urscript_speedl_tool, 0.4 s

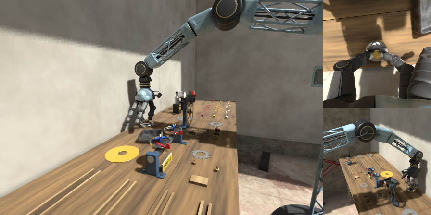R -92 252 893, 1 100 -1, -54 0 -84, 36, tips 0 -31 176, 30 122 159, 0 28 178, -30 125 157. Camera 303, -1 21 98, 100 3 0

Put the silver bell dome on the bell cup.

speedl(in_tool([0.000, 0.001, 0.019, -0.01, -0.02, 0.00]), a=5)
rq_move(195)
set_thumb([0.000, 0.000, 0.000])
set_index([0.000, 0.000, 0.000])
set_middle([0.000, 0.000, 0.000])
set_ring([0.000, 0.000, 0.000])
